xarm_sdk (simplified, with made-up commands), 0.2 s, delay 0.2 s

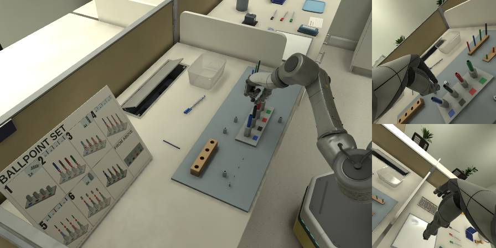R 605 -319 417, 0 0 -100, 100 0 0, 104, tips 9 -10 133, 25 112 135, 7 113 135, -11 113 131. L 574 238 156, 9 -2 -100, -96 26 -9, 0, tips 17 -42 135, 18 -60 136, 7 -48 76, -10 -44 67. Base. Camera 395 1125 865, 33 -65 -69, -89 -46 1
right.set_servo_cartesian([605.0, -319.1, 416.9, -179.8, 0.0, 90.0])
right.set_gripper_position(850)
right.move_thumb(8.8, -9.9, 133.1)
right.move_index(24.9, 112.2, 134.9)
right.move_middle(6.5, 112.7, 135.3)
right.move_ring(-11.4, 113.1, 131.4)
left.set_servo_cartesian([574.4, 237.9, 155.8, -174.8, 0.2, -104.8])
left.set_gripper_position(0)
left.move_thumb(17.1, -41.9, 134.5)
left.move_index(17.8, -59.8, 135.7)
left.move_middle(6.8, -47.6, 75.9)
left.move_ring(-10.5, -43.7, 67.0)
base.move(0.0, 0.0, 0.0)

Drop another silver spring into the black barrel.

right.set_servo_cartesian([604.7, -318.9, 417.1, -179.9, 0.0, 90.0])
left.set_servo_cartesian([575.3, 234.2, 154.6, -174.7, 0.0, -104.9])
left.move_thumb(18.0, -45.3, 133.7)
left.move_index(18.3, -56.3, 134.7)
left.move_middle(6.8, -47.4, 76.6)
left.move_ring(-10.5, -43.7, 67.8)
